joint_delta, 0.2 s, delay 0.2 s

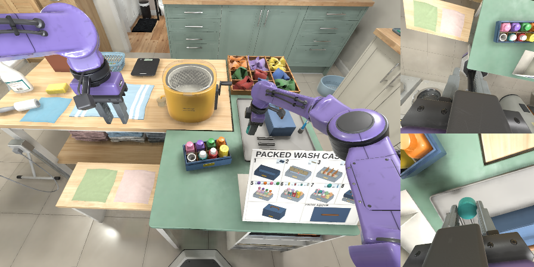R joints 93 20 52 49 -40 -77 -39, 648 -233 108, 0 0 -100, 99 -14 0, 37. L joints 160 35 31 109 -16 -89 63, 451 220 393, 0 0 -100, 0 -100 0, 31. Torso joints 832. Base. Head 0 52. Camera 125 0 741, 62 0 -79, 0 -100 0

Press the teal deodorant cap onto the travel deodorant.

R566473476576524494742490 L501500500499502498500500 T499 B500500500 E500500
